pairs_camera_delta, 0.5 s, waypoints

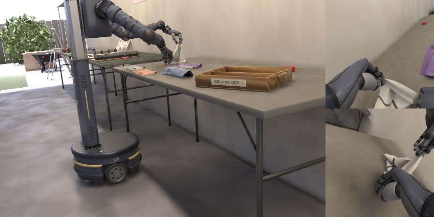R 28 -359 2475, 9 96 26, 53 -27 80, 0, tips 16 45 121, 21 54 124, 4 56 124, -13 53 122, -28 54 109. L 128 -521 2521, 24 97 -6, -96 25 15, 0, tips 15 -40 126, 21 -54 126, 3 -49 127, -13 -47 122, -27 -49 109. Base. Camera 1086, -8 -97 -25

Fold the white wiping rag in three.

R: position x=+0 y=-18 z=-7 rotation rx=+1.1 ry=+1.9 rz=+0.5 grip=+1 thumb thumb_x=+1 thumb_y=+8 thumb_z=-3 index index_x=-1 index_y=-6 index_z=-2 middle middle_x=+1 middle_y=-5 middle_z=-1 ring ring_x=+0 ring_y=-2 ring_z=-1 little little_x=+0 little_y=-2 little_z=+0 | L: position x=+0 y=+0 z=+0 thumb thumb_x=+2 thumb_y=-22 thumb_z=-9 index index_x=-1 index_y=+13 index_z=-5 middle middle_x=+1 middle_y=+7 middle_z=-4 ring ring_x=+0 ring_y=-1 ring_z=+0 little little_x=+0 little_y=-1 little_z=+0 | base forward=+0 left=+0 turn_left=+0.0
